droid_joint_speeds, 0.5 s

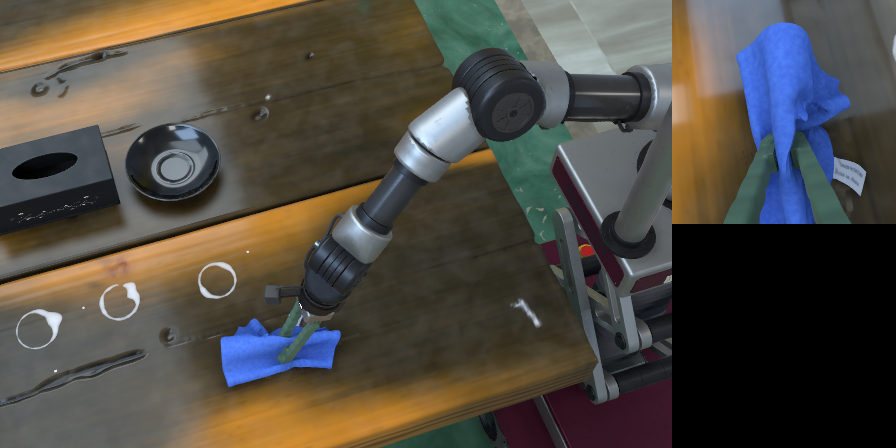R joints -82 67 20 73 -44 26 34, 8 725 783, 0 36 -93, 100 0 0, 5. Torso joints 200. Camera -688 908 2354, 49 -19 -85, -32 -95 2

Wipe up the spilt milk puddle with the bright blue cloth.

[-0.01, 0.08, 0.04, -0.17, 0.02, 0.07, -0.06, 0.93, 0.000]
